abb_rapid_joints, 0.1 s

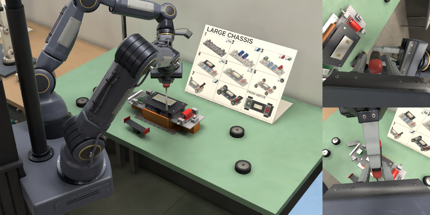R joints 4 23 30 109 -7 26 -36, 472 -1 212, 33 57 -75, 86 -50 0, 30. L joints -18 41 -11 71 29 88 -24, 485 20 235, -35 -61 -71, -36 -62 70, 50. Torso joints 530. Base. Camera -327 -1349 1101, 42 73 -54, 86 -51 -1
T_ROB_R: MoveAbsJ [4.2,23.0,29.7,109.5,-7.2,26.1,-36.5], vmax, fine, tool0;
T_ROB_R: g_MoveTo 30.4;
T_ROB_L: MoveAbsJ [-17.6,41.3,-11.1,71.0,29.0,88.2,-24.2], vmax, fine, tool0;
T_ROB_L: g_MoveTo 50.1;
Set_torso [529.9];
Set_base [0.0,0.0,0.0];

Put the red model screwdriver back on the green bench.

T_ROB_R: g_MoveTo 0.2;
T_ROB_L: MoveAbsJ [-15.8,40.4,-11.4,66.3,28.3,93.4,-23.5], vmax, fine, tool0;
Set_base [-0.1,-0.1,0.0];
